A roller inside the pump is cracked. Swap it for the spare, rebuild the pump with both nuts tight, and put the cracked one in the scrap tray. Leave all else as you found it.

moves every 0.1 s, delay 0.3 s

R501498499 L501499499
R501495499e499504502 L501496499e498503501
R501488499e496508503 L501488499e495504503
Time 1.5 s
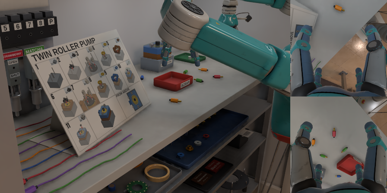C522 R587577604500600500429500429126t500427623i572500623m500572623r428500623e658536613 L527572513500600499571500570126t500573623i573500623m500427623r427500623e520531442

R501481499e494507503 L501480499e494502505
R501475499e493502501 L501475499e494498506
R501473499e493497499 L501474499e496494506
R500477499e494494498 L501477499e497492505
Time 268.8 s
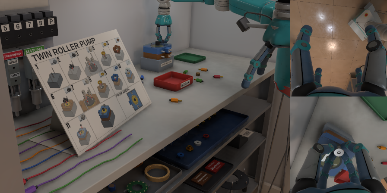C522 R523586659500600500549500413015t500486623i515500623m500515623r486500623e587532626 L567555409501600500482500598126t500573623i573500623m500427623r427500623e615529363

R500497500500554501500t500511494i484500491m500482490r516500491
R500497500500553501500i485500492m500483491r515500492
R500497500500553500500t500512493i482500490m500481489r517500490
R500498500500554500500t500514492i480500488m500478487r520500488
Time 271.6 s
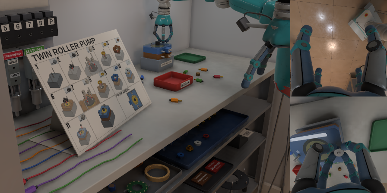C522 R523586659500600500600500491019t500485622i516500622m500517623r483500623e586528624 L567555409501600500482500598126t500573623i573500623m500427623r427500623e615529363

R501499500500497500500i505500501
R501499500500480500500m500502501r497500501
R501499500500459499500r499500501
R501499500500449499500t500499500
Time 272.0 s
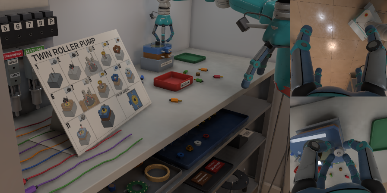C522 R523586659500600500600500493033t500477623i522500623m500524623r477500622e586528624 L567555409501600500482500598126t500573623i573500623m500427623r427500623e615529363

R501499500500447500500
R501499500500446500500i501500500e501499501
R501499500499446500500
R500498500499447499500
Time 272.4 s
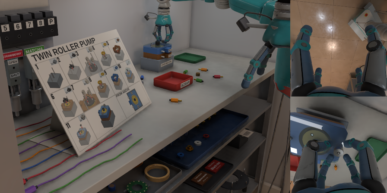C522 R523586659500600500582500558035t500476623i523500623m500524623r476500623e586529625 L567555409501600500482500598126t500573623i573500623m500427623r427500623e615529363

R501499500500447499500
R501499500500446500500
R501499500500446500500e501498500
R501499500500446500500
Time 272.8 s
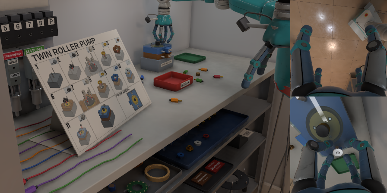C522 R523587659500600500515500599035t500476623i524500623m500524623r476500623e586530625 L567555409501600500482500598126t500573623i573500623m500427623r427500623e615529363

R500499500499447500500
R502499501500447499500
R501499500500446499500
R501499500500446500500
